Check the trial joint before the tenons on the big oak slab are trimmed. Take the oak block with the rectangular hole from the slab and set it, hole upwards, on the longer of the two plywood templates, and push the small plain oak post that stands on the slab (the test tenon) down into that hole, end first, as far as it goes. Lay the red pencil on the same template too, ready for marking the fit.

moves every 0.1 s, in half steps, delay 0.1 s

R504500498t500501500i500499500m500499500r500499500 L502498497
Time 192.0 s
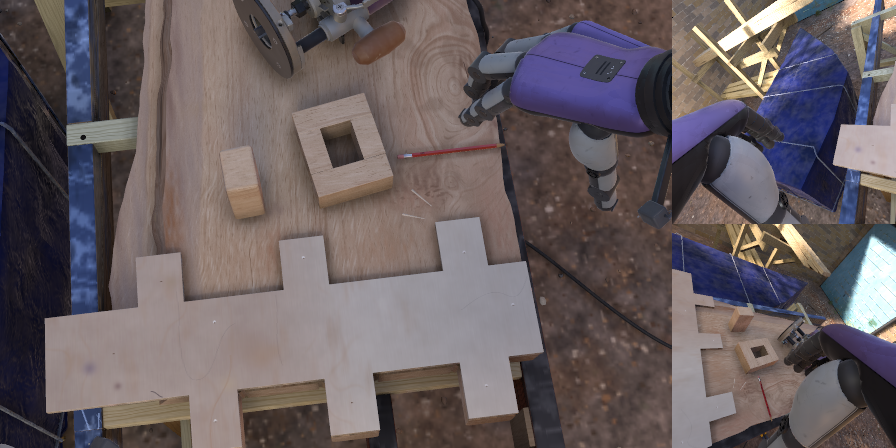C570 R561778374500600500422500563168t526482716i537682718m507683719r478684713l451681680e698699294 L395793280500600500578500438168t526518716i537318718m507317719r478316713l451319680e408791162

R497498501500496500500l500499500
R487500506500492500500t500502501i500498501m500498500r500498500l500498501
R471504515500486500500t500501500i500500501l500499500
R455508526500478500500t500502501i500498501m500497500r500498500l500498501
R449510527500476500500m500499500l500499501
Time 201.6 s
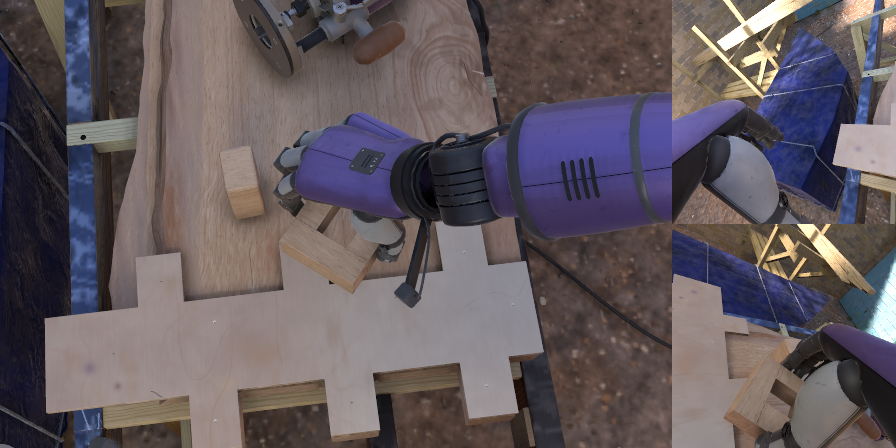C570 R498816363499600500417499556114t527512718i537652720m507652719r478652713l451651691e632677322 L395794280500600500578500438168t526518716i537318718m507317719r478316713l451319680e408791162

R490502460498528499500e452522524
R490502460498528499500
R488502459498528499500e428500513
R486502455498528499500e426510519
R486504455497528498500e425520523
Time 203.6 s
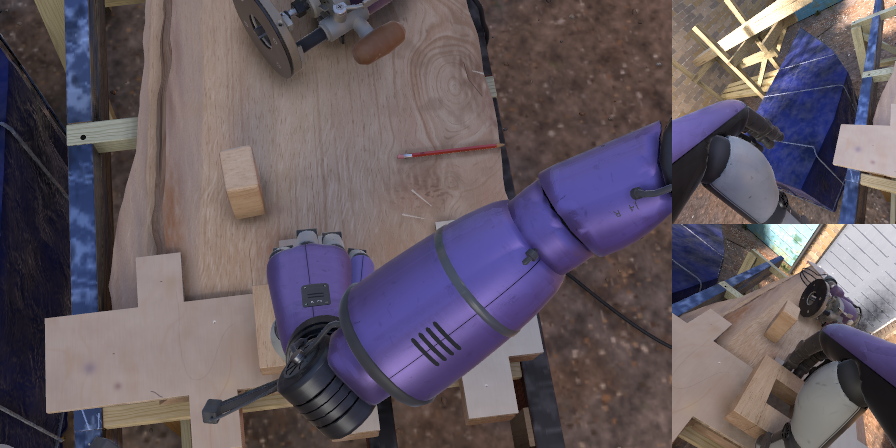C570 R484829333500600500489500599114t526512718i537651719m507652719r478652713l451651691e589694333 L395793280500600500578500438168t526518716i537318718m507317719r478316713l451319680e408791162

hold
R503500499
R501504498
R498508499
R500512500
R501514498t501528499i499485500
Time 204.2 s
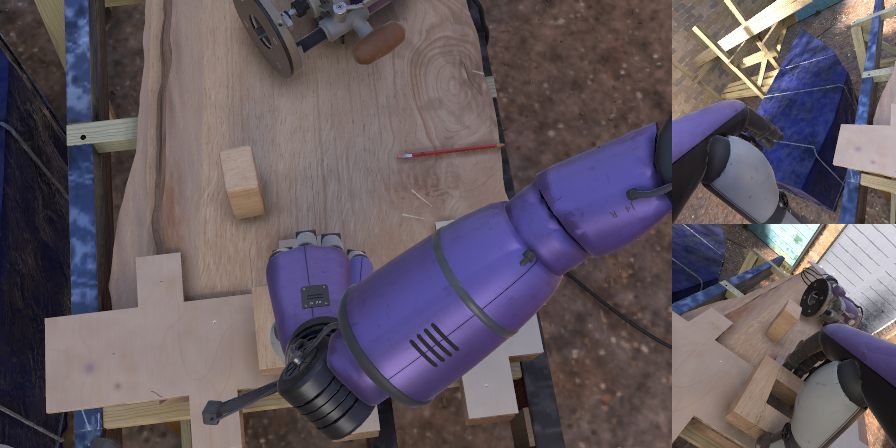C570 R483831333500600500489500599114t526512718i537651719m507652719r478652713l451651691e588695333 L395793280500600500578500438168t526518716i537318718m507317719r478316713l451319680e408791162

R501516498
R501516498
R503514499
R503508499
R501504498
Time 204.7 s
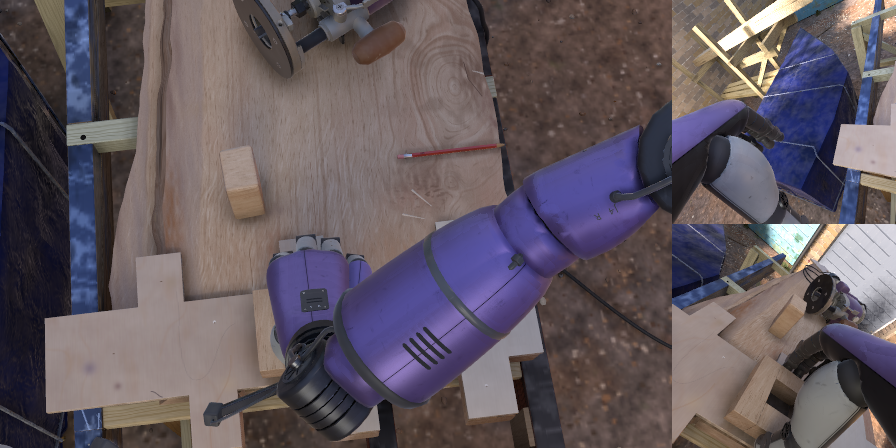C570 R483836333500600500489500599114t526512718i537652719m507652719r478652713l451651691e586697334 L395793280500600500578500438168t526518716i537318718m507317719r478316713l451319680e408791162

hold
hold
hold
R504500498t500521499i499488500m500494499
Rt500507500i500496500m500498500r500499500
Rt500499500i500501500m500501500r500501500l500501500
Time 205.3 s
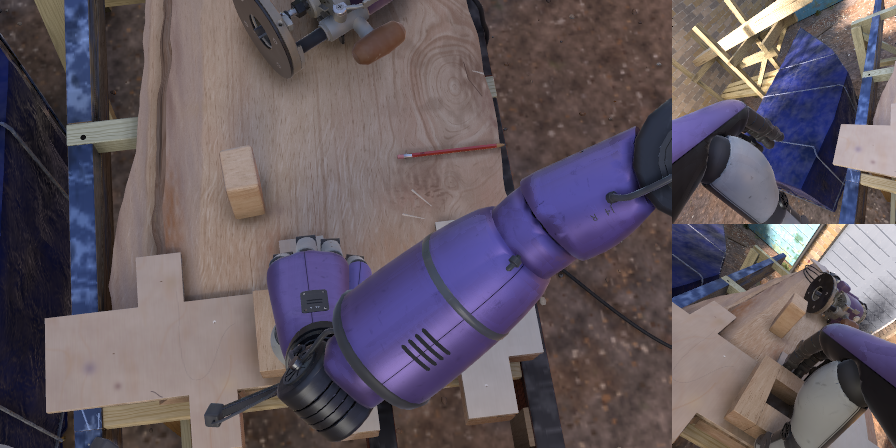C570 R483837333500600500489500599115t526512718i536652719m507652719r478652713l451651691e585698334 L395793280500600500578500438168t526518716i537318718m507317719r478316713l451319680e408791162

Rt500498500i500502500m500502500r500502500l500503500
Rt500497500i500503500m500503500r500504500l501501500
R501500498t500496500i500504500m500504500r500505500l500503500
Rt500489500i500512500m500512500r500512500l501510498
Rt500484500i500513500m500516500r500516500l500515495
Ri500512500r500513500l500513495
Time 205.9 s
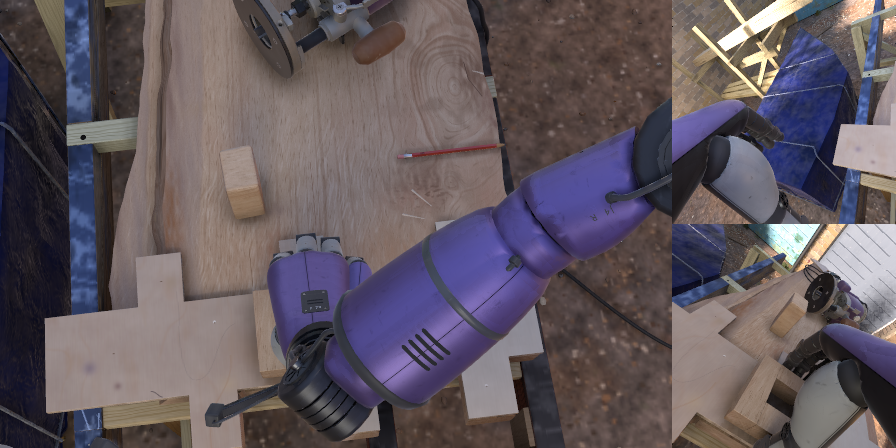C570 R483837333500600500489500599135t527502718i537662719m507662719r478663713l452660690e585698334 L395793280500600500578500438168t526518716i537318718m507317719r478316713l451319680e408791162

Ri500506500l499509496
Ri500503500l500505498
hold
Rl500501500
hold
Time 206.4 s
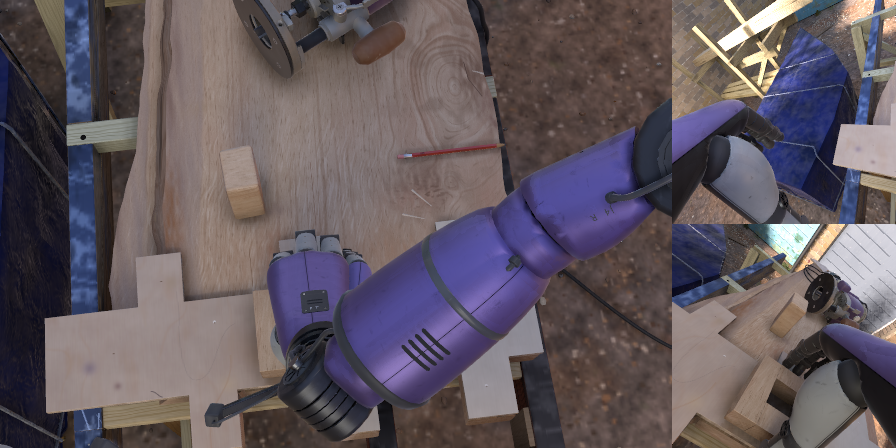C570 R483837333500600500489500599154t526492718i537672719m507671719r478672713l452672684e585698334 L395793280500600500578500438168t526518716i537318718m507317719r478316713l451319680e408791162

hold
hold
Rl500502499
R501498498
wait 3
R501484498
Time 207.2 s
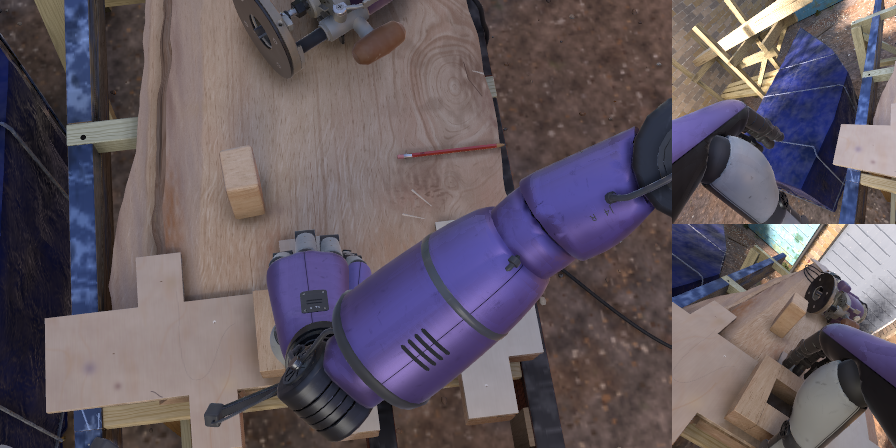C570 R483837333500600500489500599154t527492718i537672719m507671719r478672713l452671685e585698334 L395793280500600500578500438168t526518716i537318718m507317719r478316713l451319680e408791162

R503468499
R504444500e509490497
R506426502
R501416510
R493416522t500504500i500496500m500497500r500497500l500499501
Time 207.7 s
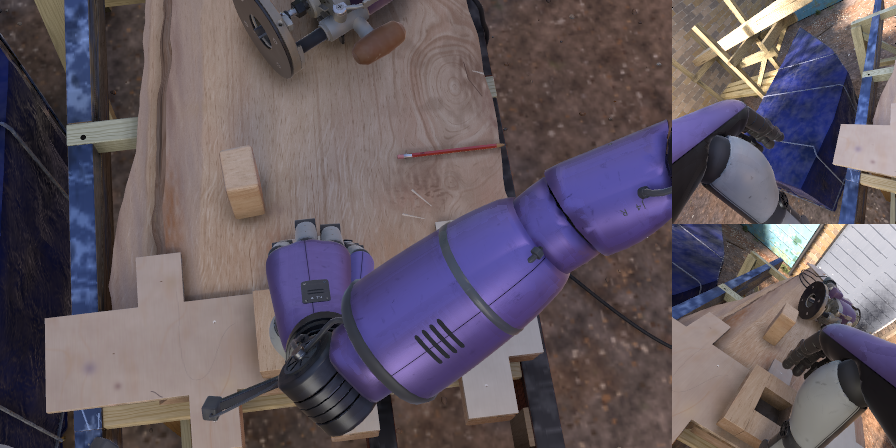C570 R483827333499600500489500599154t527492718i537672719m507671719r478672713l452671685e591694333 L395793280500600500578500438168t526518716i537318718m507317719r478316713l451319680e408791162

R487426539t500507501i500497501m500498500
R480436556499498497500t500503500i500497500m500497500r500497500l500497501e500500500
R475452572t500504500i500496500m500495500r500495500l499500500
R471466581502498501500t500505500i500497500m500498500r500495500l500497502
R467480581502496504500t500502500m500497500r500497500l500495502
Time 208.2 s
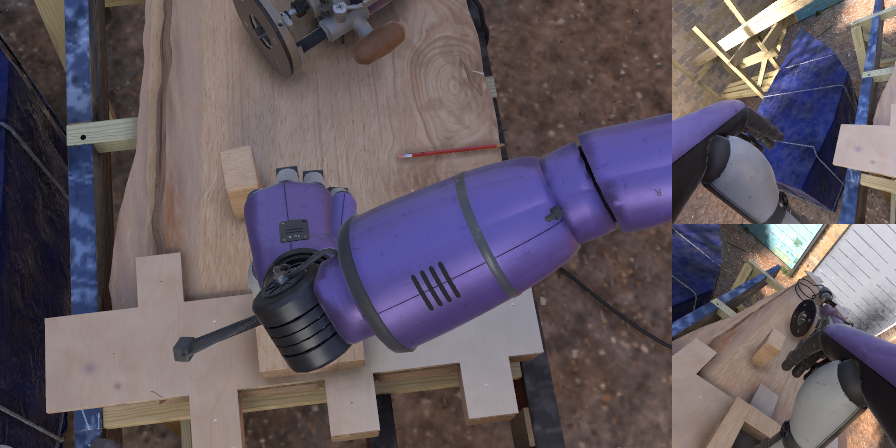C570 R479809345501600499488501599144t527497718i537667720m507668719r478668713l452669686e597689331 L395793280500600500578500438168t526518716i537318718m507317719r478316713l451319680e408792162

R466488578503496502500t499504500i500496500m500495500r500495500l500496502
R466494583505496503500i500491499r500495500l500494502
R462498585t500507499i500490499m500492500r500495500l500493503
R466500583506496506500t500508500i500496500r500495500e455536514
R468500579506496506500t500506500i500494500m500492500r500495500l500493502
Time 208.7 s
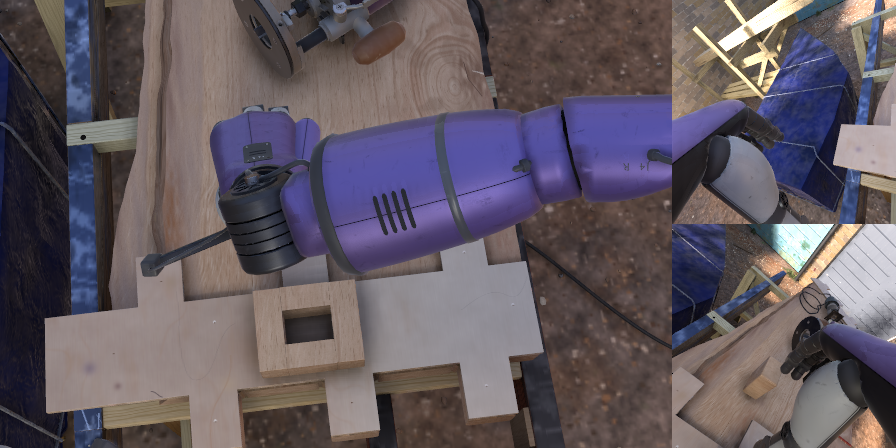C570 R467806370502600497483503599126t526506718i537656719m507659719r478660713l451660690e593692332 L395793280500600500578500438168t526518716i537318718m507317719r478316713l451319680e408792162

R470508573506496506500t500505500i500494500r500495500
R467520562t500508500m500495500r500495500l500495500
R475526543508498505500t500504500i500494500m500495500r500495500l500497500
R488522526t500504500m500495500r500495500
R498510511t500503500m500495500r500495500l500499500
